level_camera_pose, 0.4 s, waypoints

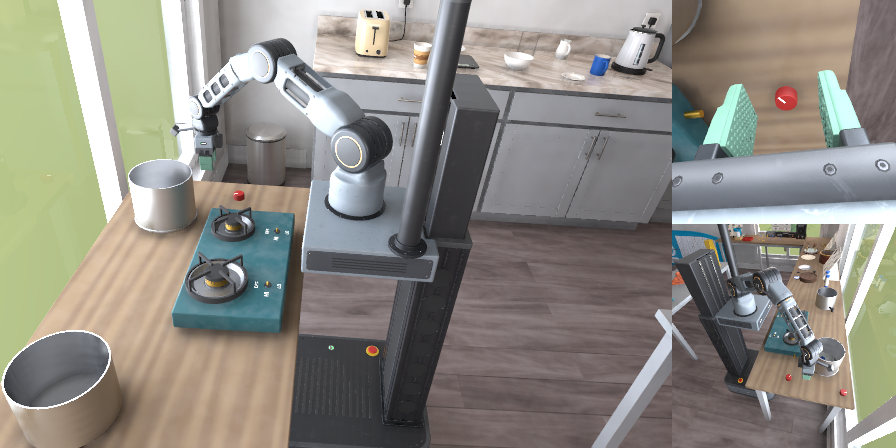R -349 770 1412, 0 100 -1, -4 1 100, 52. Base. Camera 892, 4 57 82, 100 -8 0
R413692603500600499496501600052 B500500500

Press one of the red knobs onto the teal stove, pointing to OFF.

R411695606500600500496500600052
